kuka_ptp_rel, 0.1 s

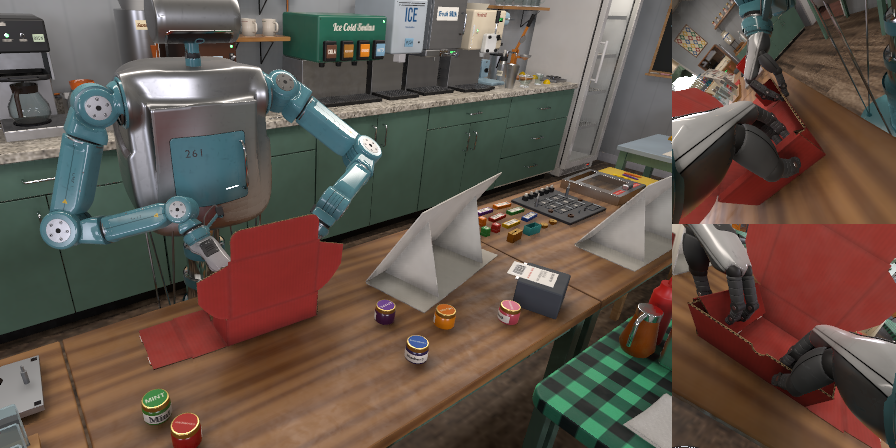R joints 10 26 -55 126 -8 -75 66, 332 -43 47, 2 27 -96, 100 4 3, 0, tips 14 39 124, 20 51 125, 4 51 125. L joints 46 44 -68 105 -98 53 133, 373 102 53, -1 -7 -100, 1 100 -7, 31, tips 16 -27 123, 22 -72 124, 4 -74 124. Torso joints 339. Base. Camera 1282 -382 706, -74 51 -44, 55 83 4

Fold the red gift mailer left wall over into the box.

R: PTP_REL {A1 0.05, A2 -0.04, A3 0.01, A4 -0.06, A5 0.05, A6 -0.02, A7 -0.03}
L: PTP_REL {A1 0.07, A2 0.03, A3 -0.23, A4 -0.25, A5 -0.44, A6 0.36, A7 0.17}
L: GRIP(13.7)
